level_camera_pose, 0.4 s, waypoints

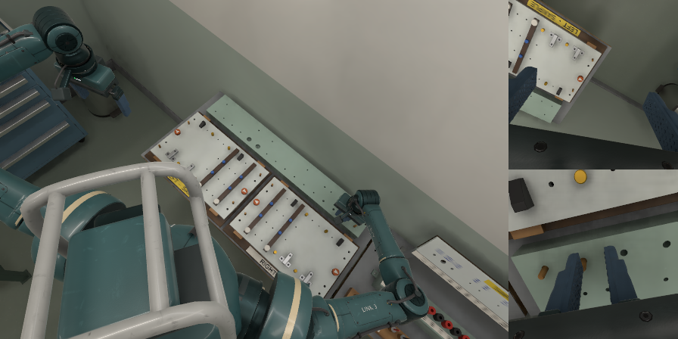R 420 1007 259, 1 100 1, -75 0 66, 24. L -319 603 430, 0 100 0, -92 0 39, 110. Base. Camera 1047, 8 91 40, 100 -9 0
R605752315501600501425500566024 L420651357500600500408500539110 B500500500

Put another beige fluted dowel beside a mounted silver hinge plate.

R611752315501600501425500566024
